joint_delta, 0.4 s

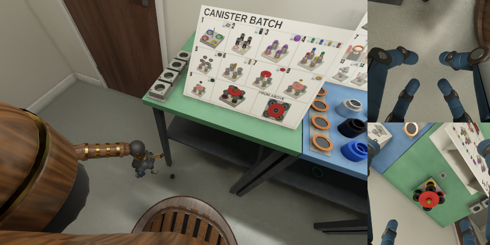R joints 31 121 -78 59 113 -115 -54, 747 -214 1206, 0 0 -100, 0 100 0, 195, tips 0 -110 179, 109 0 179, 0 109 179, -109 0 179. L joints 87 61 -142 112 38 -63 128, 359 348 319, -1 -1 -100, -26 -97 1, 56, tips 0 38 179, 38 0 179, 0 -38 179, -38 0 179. Torso joints 86. Base. Camera 104 24 1320, 54 18 -82, 31 -95 0

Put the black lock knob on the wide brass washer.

R501500500501500501501500t500500500i500500500m500500500r500500500 L450406506384464523506501t500500500i500500500m500500500r500500500 B500500500
